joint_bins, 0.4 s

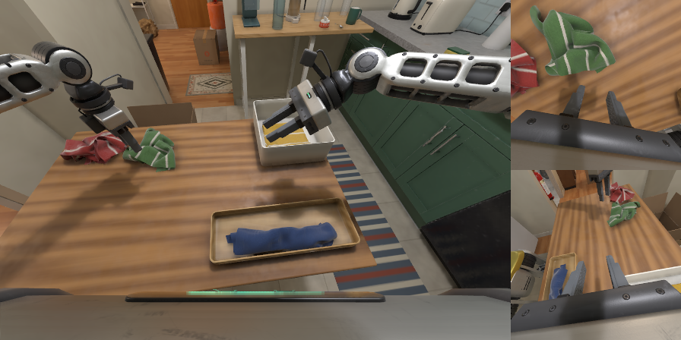R joints 91 47 -99 102 138 -47 -66, 426 -36 1067, -11 81 -58, 99 13 0, 38. L joints 82 64 -85 95 86 -87 -6, 455 352 990, 1 0 -100, -59 -81 0, 40. Torso joints 476. Base. Head 0 54. Camera 113 0 1339, 58 0 -81, 0 -100 0

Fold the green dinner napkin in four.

128 128 128 128 128 128 128 89 131 132 118 132 129 136 82 93 129 128 128 128 128 128
